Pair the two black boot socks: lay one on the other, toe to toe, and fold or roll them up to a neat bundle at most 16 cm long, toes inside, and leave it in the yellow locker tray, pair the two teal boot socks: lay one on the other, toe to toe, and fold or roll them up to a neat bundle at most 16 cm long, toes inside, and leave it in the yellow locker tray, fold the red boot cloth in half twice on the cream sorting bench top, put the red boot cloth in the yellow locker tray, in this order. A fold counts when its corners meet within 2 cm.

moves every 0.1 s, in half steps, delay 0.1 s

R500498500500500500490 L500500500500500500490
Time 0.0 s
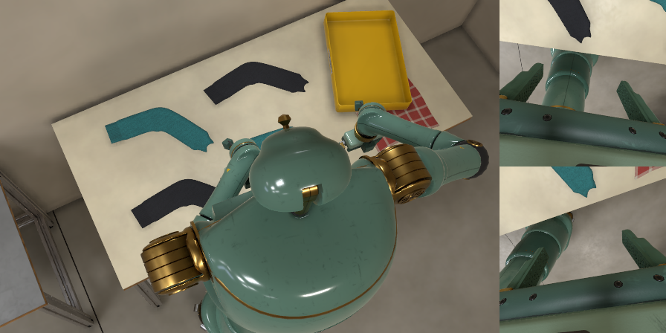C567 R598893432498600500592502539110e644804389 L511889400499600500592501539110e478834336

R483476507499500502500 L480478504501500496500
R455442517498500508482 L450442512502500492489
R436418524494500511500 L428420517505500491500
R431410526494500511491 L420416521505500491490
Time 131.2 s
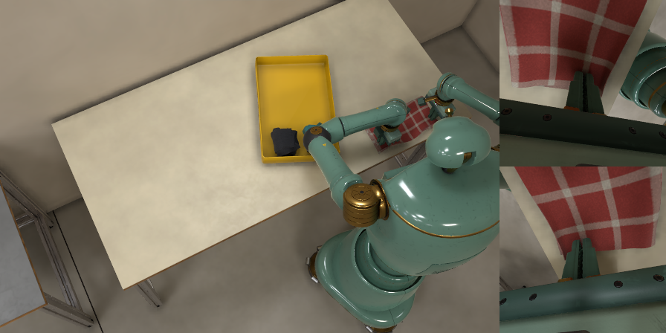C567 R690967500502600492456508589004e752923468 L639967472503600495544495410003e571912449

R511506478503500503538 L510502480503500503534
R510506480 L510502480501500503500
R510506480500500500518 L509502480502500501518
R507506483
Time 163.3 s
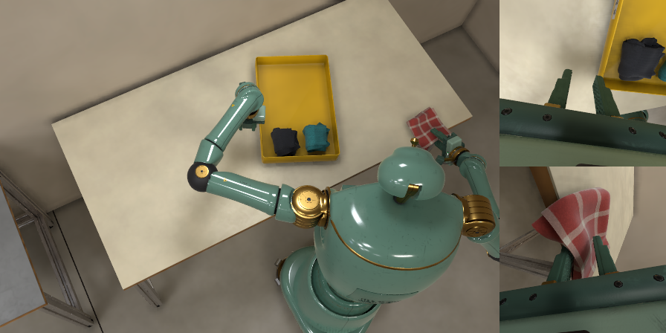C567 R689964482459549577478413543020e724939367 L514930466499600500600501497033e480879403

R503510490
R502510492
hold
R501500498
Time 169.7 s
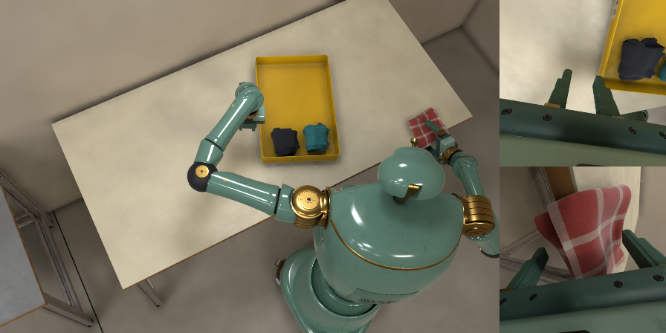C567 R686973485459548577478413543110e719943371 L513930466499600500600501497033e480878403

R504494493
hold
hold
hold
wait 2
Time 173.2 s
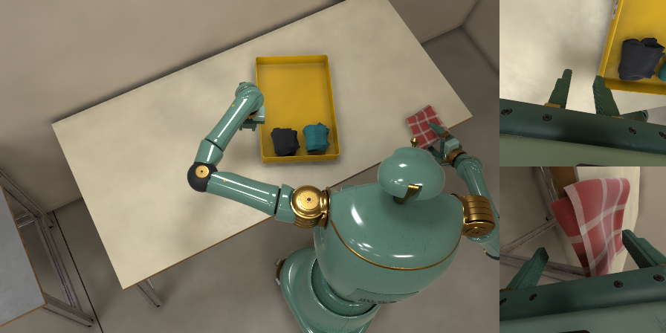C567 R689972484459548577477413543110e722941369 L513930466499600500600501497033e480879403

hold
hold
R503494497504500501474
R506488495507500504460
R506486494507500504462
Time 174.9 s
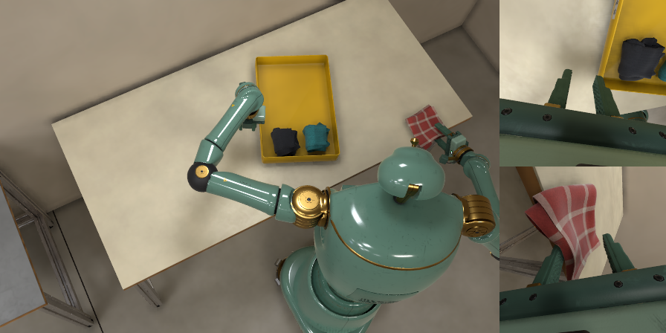C567 R690960483458543580480410538058e726938367 L513930466499600500600501497033e480879403

R500500500500500500460
R501500498500500500478
hold
hold
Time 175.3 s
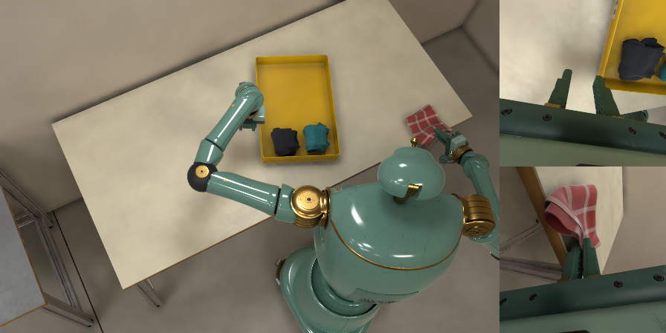C567 R690960483458543580480410538004e726938367 L513930466499600500600501497033e480879403

hold
hold
hold
hold
hold
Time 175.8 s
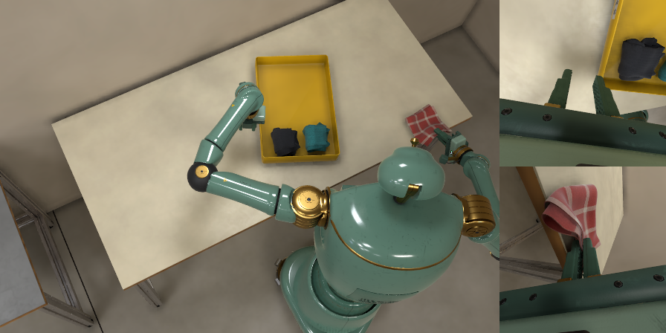C567 R690960483458543580480410538004e726938367 L513930466499600500600501497033e480879403

hold
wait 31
R493470510478498491500
R487442521455498477500e533474594
R487430527444502470500e543452637
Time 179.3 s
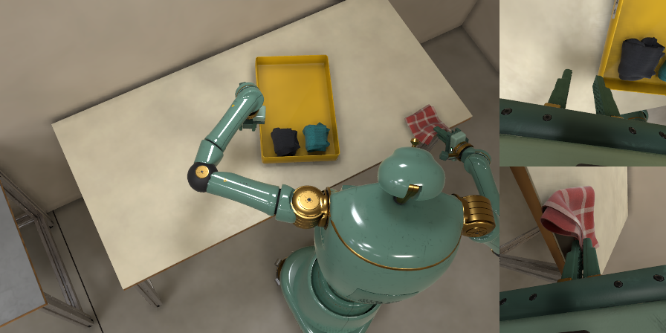C567 R689956485459552575476415547004e727937370 L514930466499600500600501497033e480879403

R487432529444502470500e535436656
R484438537450500474500e508434660
R481442548457500478500
R476434549462500480500
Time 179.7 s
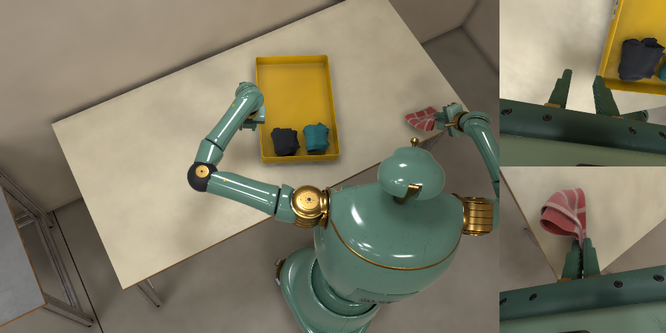C567 R685943493473583549462444574004e732926400 L514930466499600500600501497033e480878403

R479422541464500480500
R484406531468498482500
R489402522471498485500
R494432513482500490500
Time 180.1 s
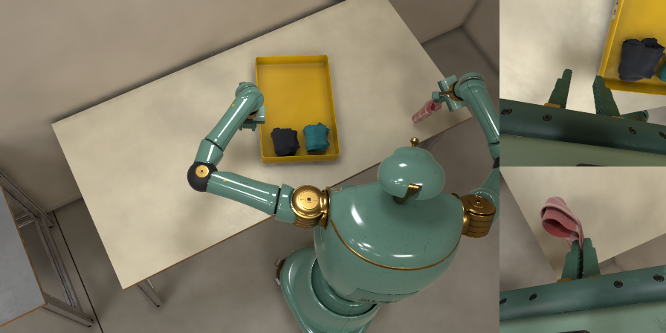C567 R681927501485595526456470585004e726909427 L513930466499600500600501497033e480878403

hold
hold
R503500499500500500500
hold
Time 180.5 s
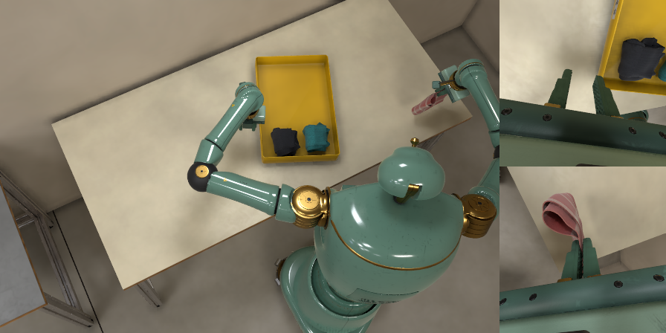C567 R681921502488597521456476586004e723900434 L514930466499600500600501497033e480878403

hold
hold
hold
hold
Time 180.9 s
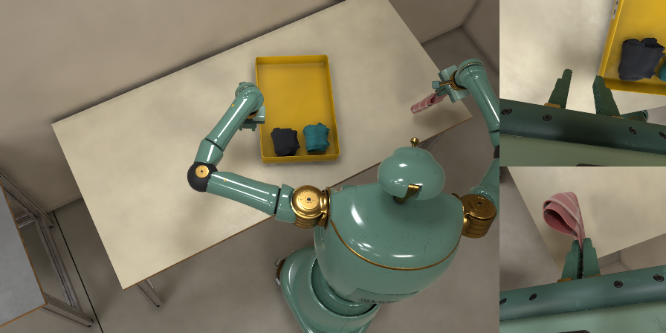C567 R681921502488597521456476586004e723900434 L513930466499600500600501497033e480878403

hold
hold
hold
hold
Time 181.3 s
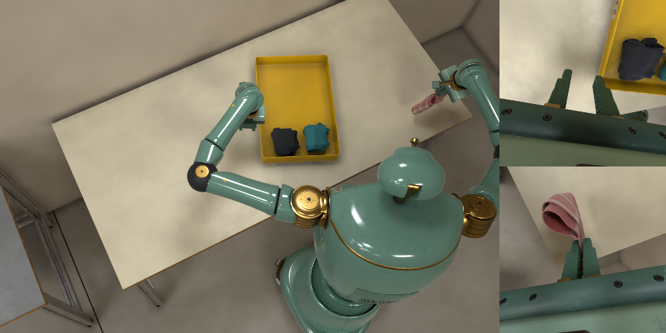C567 R681921502488597521456476586004e723900434 L513930466499600500600501497033e480878403

hold
hold
hold
hold
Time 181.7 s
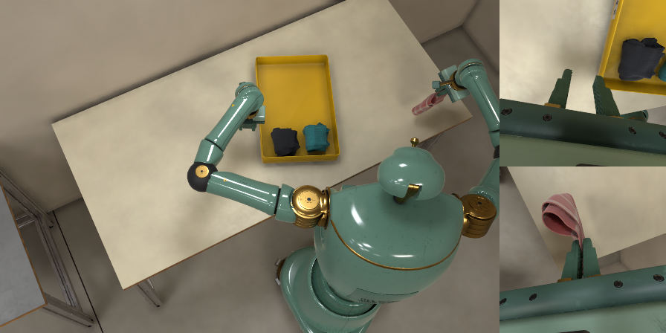C567 R681921502488597521456476586004e723900434 L513930466499600500600501497033e480878403

B501501502
B504502508
R498498499 B509504515
B513505522
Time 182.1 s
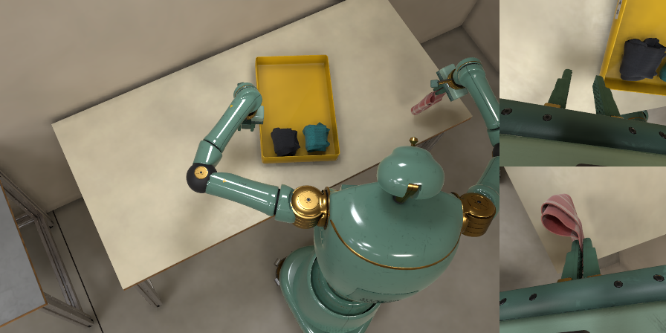C567 R678921504488597521454476586004e722900436 L511930466499600500600501498033e479878402

B516507529
B519509534
B522510538
B524511542
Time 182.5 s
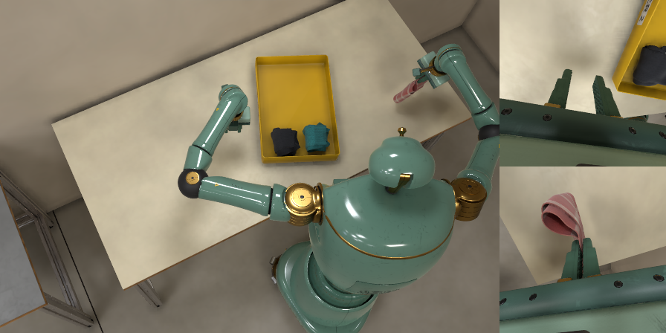C567 R662921516486597520447476581004e713900451 L499930464499600500600501507033e474878398

B525511543
B524511542
B523511541
B522510538
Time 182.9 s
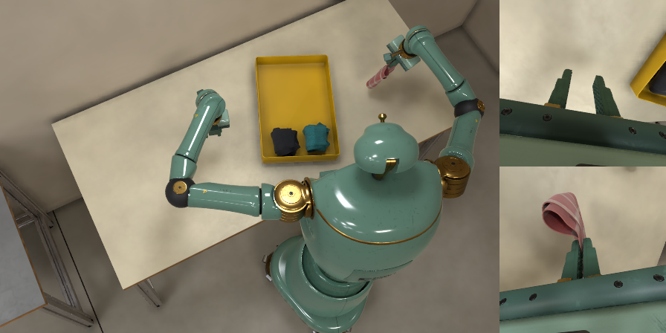C567 R637921532484597518437476574004e696900473 L482930459499600500598501519033e465878390

B519509533
B516507527
B512505521
B507503514
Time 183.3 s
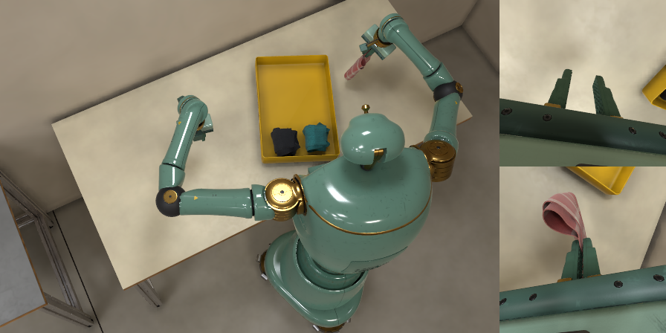C567 R617921541482597516431476568004e680900488 L470930454500600500596500528033e459878383

B503502506
hold
hold
hold
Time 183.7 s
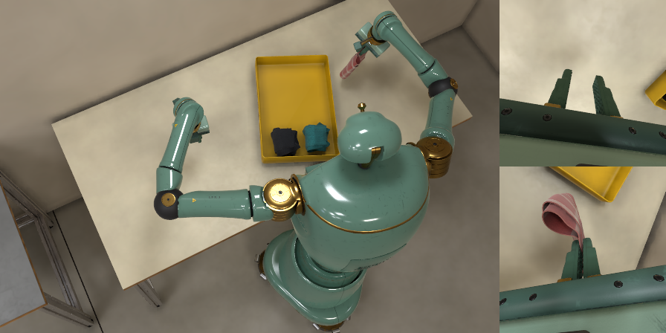C567 R614921542482597516430476567004e676900492 L468930452499600500595501530033e458878381

hold
hold
hold
hold
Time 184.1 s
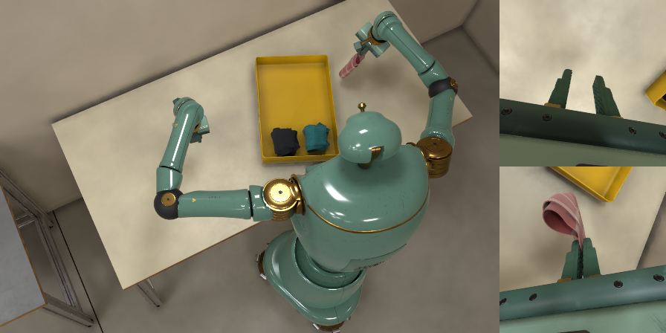C567 R614921542482597516430476567004e676900492 L468930453499600500595501530033e458878381

hold
hold
hold
hold
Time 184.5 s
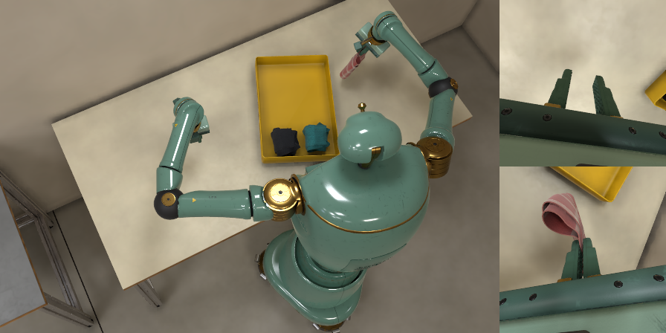C567 R614921542482597516430476567004e676900492 L468930453499600500595501530033e458878381

hold
hold
hold
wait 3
R456498507502516501500
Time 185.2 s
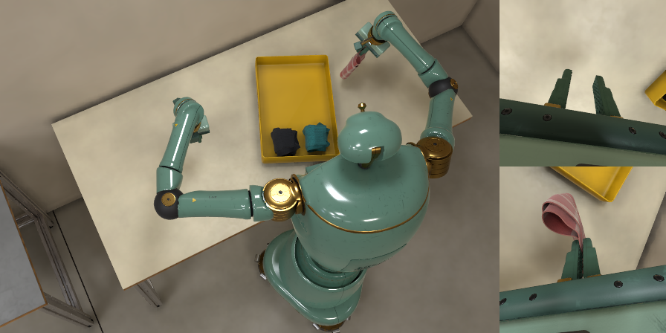C567 R614921542482597516430476567004e676900492 L468930453499600500595501530033e458878381

R409498515503534503500
R385496518505542504500
R385494518505542504500
R388494517506542502500
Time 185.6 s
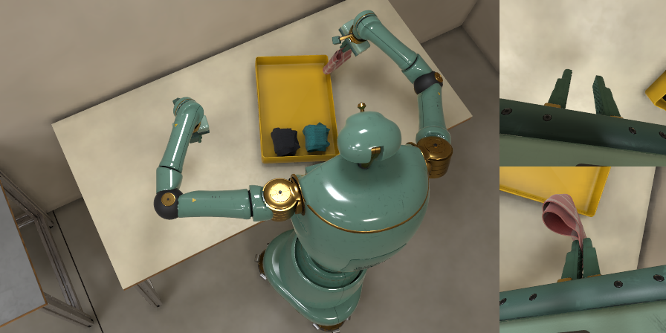C567 R596921545485596521447474581004e664898496 L468931453499600500595501530033e458878381

R388494515506542502500
R388494515508542502500
R390494516508542502500
R400502512508538502500
